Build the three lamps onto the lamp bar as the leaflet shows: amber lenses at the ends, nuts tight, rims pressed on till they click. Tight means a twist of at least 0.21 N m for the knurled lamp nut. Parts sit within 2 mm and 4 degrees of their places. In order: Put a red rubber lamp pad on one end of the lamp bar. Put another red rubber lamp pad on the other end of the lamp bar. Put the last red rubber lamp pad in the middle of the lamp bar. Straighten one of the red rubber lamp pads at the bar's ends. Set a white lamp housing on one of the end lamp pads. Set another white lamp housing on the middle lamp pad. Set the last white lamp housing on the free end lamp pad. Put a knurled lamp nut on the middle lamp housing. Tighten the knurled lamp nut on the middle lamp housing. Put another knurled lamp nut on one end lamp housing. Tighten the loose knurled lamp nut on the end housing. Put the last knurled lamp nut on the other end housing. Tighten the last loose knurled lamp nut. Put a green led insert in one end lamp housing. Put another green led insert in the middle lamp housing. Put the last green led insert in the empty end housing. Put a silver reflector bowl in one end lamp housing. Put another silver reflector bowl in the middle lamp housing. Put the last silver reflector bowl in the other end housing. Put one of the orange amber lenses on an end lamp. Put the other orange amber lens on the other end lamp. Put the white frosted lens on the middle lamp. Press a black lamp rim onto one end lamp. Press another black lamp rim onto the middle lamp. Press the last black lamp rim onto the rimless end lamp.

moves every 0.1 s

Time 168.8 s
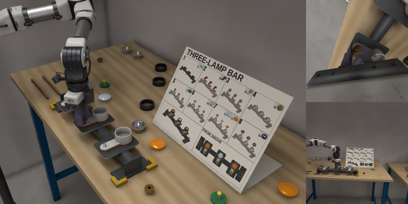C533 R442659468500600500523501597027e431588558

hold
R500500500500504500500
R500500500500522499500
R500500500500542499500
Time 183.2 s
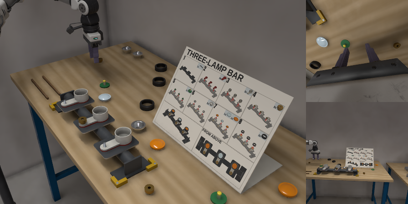C533 R435651574500600500452500588050e355582615

R498506546500481500500e478508503
R498507548501481500500
R498509551501481500500
R498511552500482500500
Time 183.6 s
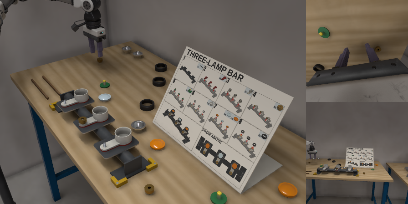C533 R434655596500600500429500570050e346585616

R498513549500483500500
R498516545501486500500
R499519535501489500500
R499520525500492500500
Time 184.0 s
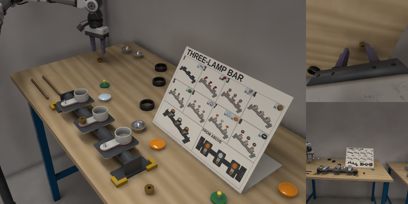C533 R433662615500600500415500553050e343589617

R499518514500495500500
R500514506501497500500
R500508502501498500500
hold
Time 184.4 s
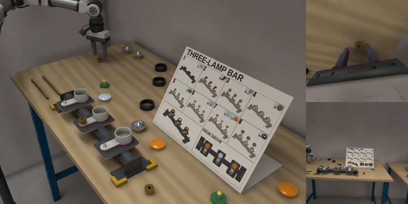C533 R433668619500600500412500548050e344593617

R500500500
hold
hold
R499501501500507500500
R498504502500515500500
